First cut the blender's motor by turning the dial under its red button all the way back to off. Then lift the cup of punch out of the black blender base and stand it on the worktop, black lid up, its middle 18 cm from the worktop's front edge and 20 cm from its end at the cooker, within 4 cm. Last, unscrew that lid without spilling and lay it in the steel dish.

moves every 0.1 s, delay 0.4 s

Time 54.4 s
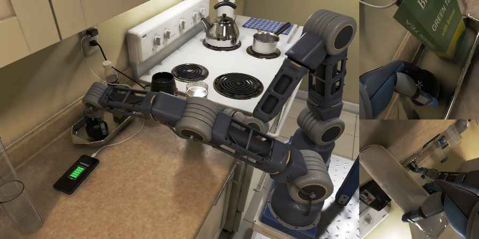C539 R514637439461500592408500461064t513501606i518578607m504577606r490577602e600570429 L424664444501600500563500423071t512507604i519425606m503421605r489423602e513614390

L501502500
L501504500
L501504500
L501504500
L501504499
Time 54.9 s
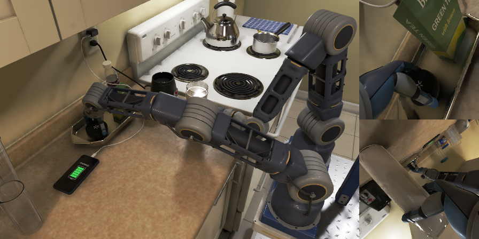C539 R514637439461500592408500461064t513501606i518577607m504577606r490577602e600570429 L424665445501600500563500422071t512507604i519425606m503421605r489423602e512614390

L501498500
L501498499
hold
hold
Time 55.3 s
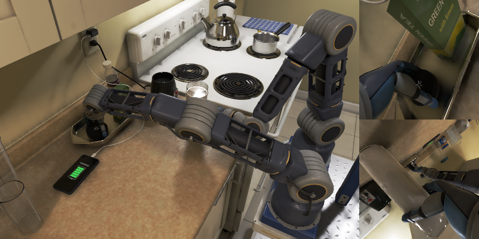C539 R514637439461500592408500461064t513501606i518578607m504577606r490577602e600570429 L424667445500600500563500423071t512507604i519425606m503421605r489423602e512615390

hold
hold
Rt499526499i500491501m500487499r500493501 Lt500470502i498521498m501512499r501505500
Rt500510501i500497501m500495500r500497500 Lt500489502i499508500m500504500r500502500
